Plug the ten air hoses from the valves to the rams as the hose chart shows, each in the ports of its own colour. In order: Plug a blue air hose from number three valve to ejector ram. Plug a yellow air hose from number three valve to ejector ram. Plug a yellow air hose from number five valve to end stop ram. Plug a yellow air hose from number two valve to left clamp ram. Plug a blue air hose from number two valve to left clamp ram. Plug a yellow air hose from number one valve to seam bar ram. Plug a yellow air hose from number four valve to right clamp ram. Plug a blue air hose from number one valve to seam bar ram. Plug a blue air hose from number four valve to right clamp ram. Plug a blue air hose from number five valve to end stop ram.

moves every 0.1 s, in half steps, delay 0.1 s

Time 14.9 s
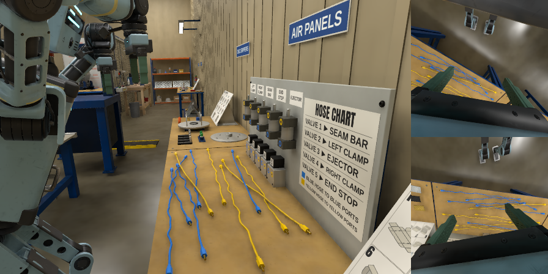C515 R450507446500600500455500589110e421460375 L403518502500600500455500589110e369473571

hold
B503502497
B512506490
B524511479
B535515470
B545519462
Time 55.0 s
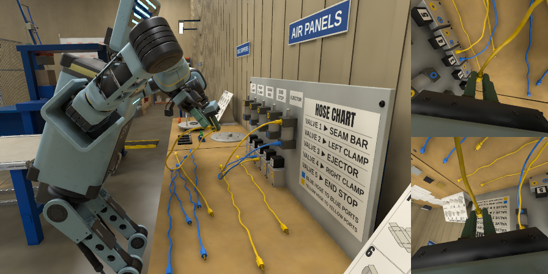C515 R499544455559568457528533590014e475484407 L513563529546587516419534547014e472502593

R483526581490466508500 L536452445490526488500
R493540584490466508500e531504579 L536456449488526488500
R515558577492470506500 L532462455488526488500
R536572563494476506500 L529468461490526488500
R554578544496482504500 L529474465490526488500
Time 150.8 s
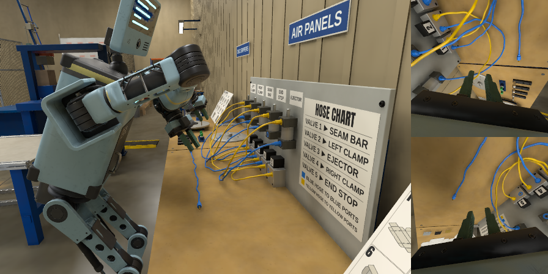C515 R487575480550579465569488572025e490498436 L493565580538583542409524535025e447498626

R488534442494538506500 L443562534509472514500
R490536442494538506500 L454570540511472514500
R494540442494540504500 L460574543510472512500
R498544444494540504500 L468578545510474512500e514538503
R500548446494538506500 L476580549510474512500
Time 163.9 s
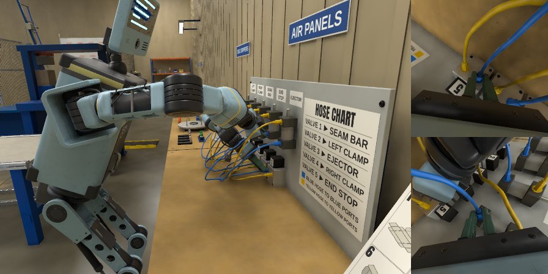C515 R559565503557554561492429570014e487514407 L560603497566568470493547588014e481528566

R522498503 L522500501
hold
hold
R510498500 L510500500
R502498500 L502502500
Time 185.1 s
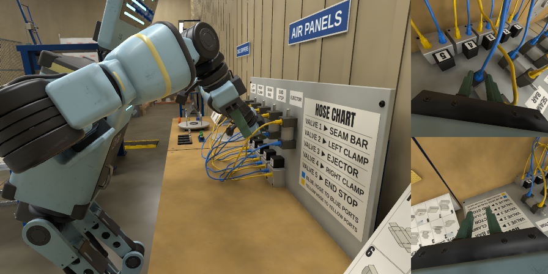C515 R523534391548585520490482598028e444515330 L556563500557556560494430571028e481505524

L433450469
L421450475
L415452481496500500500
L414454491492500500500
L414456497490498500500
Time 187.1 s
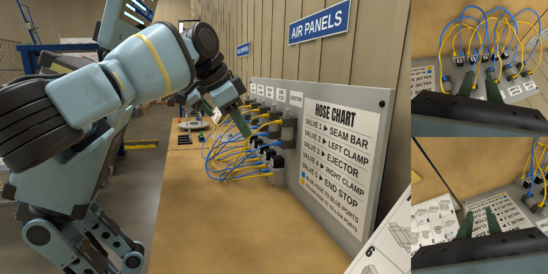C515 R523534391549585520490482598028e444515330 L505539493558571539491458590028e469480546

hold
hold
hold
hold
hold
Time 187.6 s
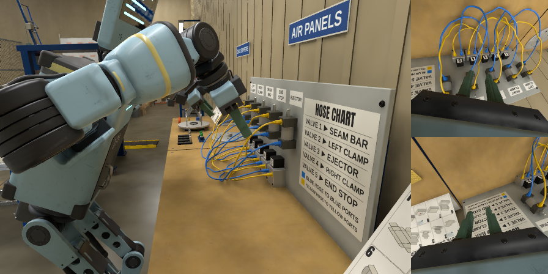C515 R523534391549585520490482598028e444515330 L505539493558571539491458590028e469480546

done
